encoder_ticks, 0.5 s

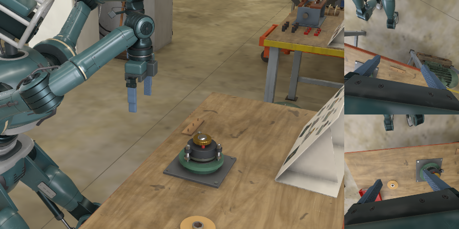R joints 115 18 -80 65 -75 115 -128, 501 -104 305, 0 0 -100, 0 100 0, 110. L joints -1 126 29 109 133 -99 33, 325 328 295, 0 0 -100, 0 100 0, 110. Torso joints 325. Base. Camera 903 -1192 822, -25 86 -44, 96 28 2
3354,2249,1137,2783,1199,3359,597,110,2040,3481,2374,3290,3566,917,2420,110,325,0,0,2048

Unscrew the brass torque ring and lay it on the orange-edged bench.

3355,2250,1138,2784,1200,3360,598,110,2041,3481,2374,3290,3567,916,2420,110,325,130,54,2151
